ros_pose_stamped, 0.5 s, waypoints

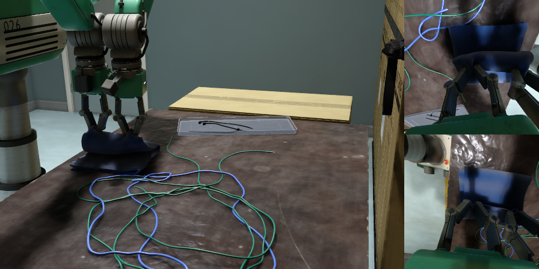R 320 -91 77, 0 0 -100, 100 -1 0, 8. L 410 -97 76, 0 0 -100, -98 -21 0, 9. Base. Camera 858 -977 396, -29 90 -32, 95 30 -2
right_pose: {position: {x: 0.3200, y: -0.0909, z: 0.0771}, orientation: {x: 0.711, y: 0.703, z: 0.000, w: 0.000}}
right_gripper: {position: 0.0076}
left_pose: {position: {x: 0.4102, y: -0.0974, z: 0.0758}, orientation: {x: 0.779, y: -0.627, z: -0.001, w: 0.001}}
left_gripper: {position: 0.0089}
base: {forward: 0.0000, left: 0.0000, turn_left: 0.000}

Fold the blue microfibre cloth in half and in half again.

right_pose: {position: {x: 0.3142, y: -0.0380, z: 0.1210}, orientation: {x: 0.711, y: 0.703, z: -0.003, w: -0.001}}
right_gripper: {position: 0.0047}
left_pose: {position: {x: 0.4086, y: -0.0446, z: 0.1210}, orientation: {x: 0.780, y: -0.625, z: 0.001, w: 0.000}}
left_gripper: {position: 0.0047}
base: {forward: 0.0001, left: 0.0000, turn_left: 0.000}
